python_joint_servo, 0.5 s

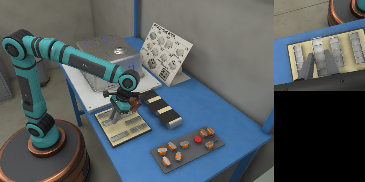R joints 60 4 101 -18 93 -44, 280 -526 55, -42 11 -90, 25 97 0, 25. Base. Camera -126 -1105 794, 55 56 -63, 71 -70 0
arm.servo_j([1.055, 0.072, 1.764, -0.315, 1.625, -0.768])
arm.gripper.move(0.025)
base.move(0.000, 0.000, 0.000)

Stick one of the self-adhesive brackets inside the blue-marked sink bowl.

arm.servo_j([1.061, -0.156, 1.949, -0.053, 1.398, -0.799])
arm.gripper.move(0.000)
